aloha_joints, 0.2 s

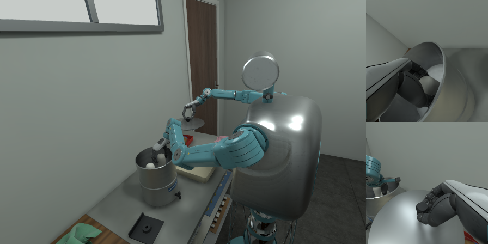R joints 78 50 -69 82 108 -51 10, 570 -177 371, -16 58 -80, 92 37 9, 22, tips 15 27 124, 21 67 125, 4 60 125. L joints 61 -1 -51 62 5 -115 102, 568 126 227, 0 0 -100, -35 -94 0, 45, tips 15 -16 125, 21 -76 126, 4 -76 125. Torso joints 398. Base. Camera -113 722 851, 58 -71 -41, -80 -60 -9
[1.071, -0.011, -0.887, 1.078, 0.081, -2.002, 1.779, 0.47, 0.015, -0.016, 0.125, 0.021, -0.076, 0.126, 0.004, -0.076, 0.125, 1.362, 0.865, -1.205, 1.427, 1.892, -0.882, 0.167, 0.22, 0.015, 0.027, 0.124, 0.021, 0.067, 0.125, 0.004, 0.060, 0.125, 0.398, 0.000, 0.000, 0.000]

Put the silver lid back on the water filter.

[1.060, 0.024, -0.912, 1.142, 0.104, -1.982, 1.733, 0.31, 0.015, -0.021, 0.124, 0.021, -0.073, 0.125, 0.004, -0.074, 0.125, 1.362, 0.865, -1.204, 1.428, 1.893, -0.882, 0.167, 0.07, 0.017, 0.037, 0.122, 0.021, 0.062, 0.124, 0.004, 0.057, 0.124, 0.398, 0.000, 0.000, 0.000]
